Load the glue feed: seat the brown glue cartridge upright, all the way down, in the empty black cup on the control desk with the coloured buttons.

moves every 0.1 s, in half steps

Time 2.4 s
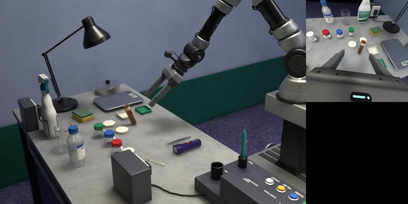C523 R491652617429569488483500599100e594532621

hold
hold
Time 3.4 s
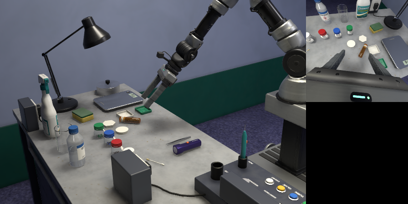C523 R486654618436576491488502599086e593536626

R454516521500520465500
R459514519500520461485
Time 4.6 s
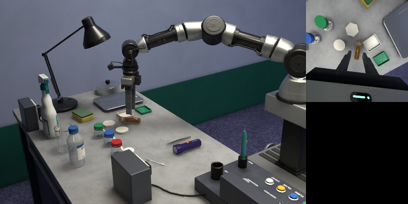C523 R470668625495600500522501598046e561580627

R492512503502502496500
hold
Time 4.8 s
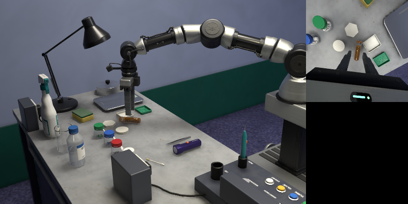C523 R470669625497600501522500597046e559583625

R497502501
hold
hold
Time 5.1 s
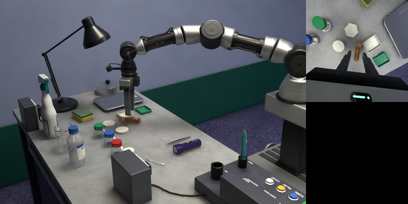C523 R470669625497600501523500597046e559584625

R497512501500500500495
R497522501500500500487
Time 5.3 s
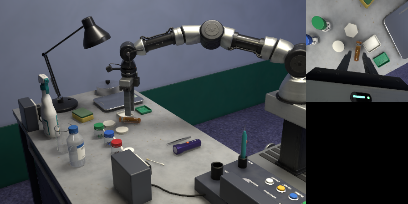C523 R469670625497600501523500597034e559584625

R497536503
R494544504
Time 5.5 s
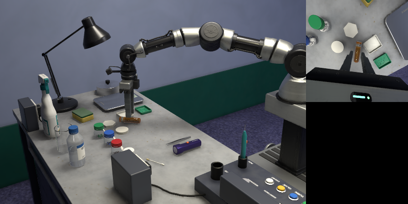C523 R469673625497600501523500597033e558586625

R491546505
R489542504
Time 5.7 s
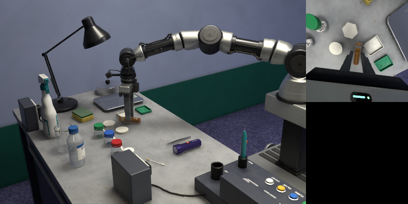C523 R468677625497600501523500597033e558589624

R489532504
R489522504
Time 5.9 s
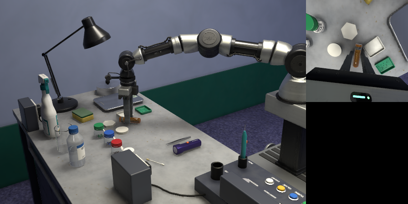C523 R468679626497600501522500597033e557592623

R489512504
hold
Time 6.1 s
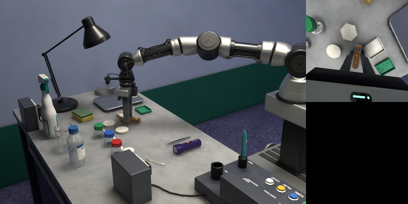C523 R467681626497600501523500597033e556595622

hold
hold
hold
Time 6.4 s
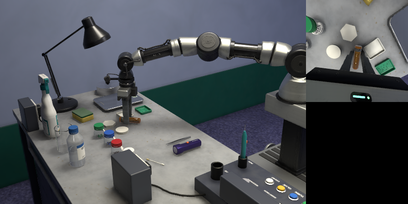C523 R466681626497600501522500597033e556596621

R500500500500500500468
hold
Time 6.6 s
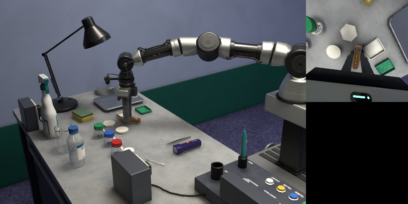C523 R466681626497600501522500597026e556596621

hold
hold
R500496500
